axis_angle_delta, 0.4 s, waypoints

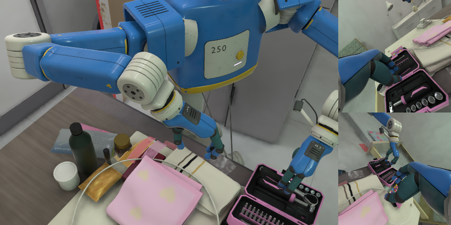R 420 -275 247, 0 -1 -100, 64 77 0, 47, tips 15 16 124, 22 78 125, 4 78 125. L 527 -70 114, -4 -24 -97, -55 82 -17, 13, tips 15 -33 124, 20 -61 125, 4 -61 126. Base. Camera 772 -506 837, -60 28 -75, 43 90 0

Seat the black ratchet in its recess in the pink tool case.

right position: 0.0 0.0 0.0; gripper: 4.7; thumb: 0.0 0.0 0.0; index: 0.0 0.1 0.0; middle: 0.0 0.0 0.0
left position: 0.5 -0.2 -2.9; rotation: 0.97 -0.24 0.06 0.9; gripper: 0.0; thumb: 0.1 -3.0 -1.3; index: -0.1 2.0 -0.8; middle: 0.0 1.2 -0.5
base: 0.0 0.0 0.0
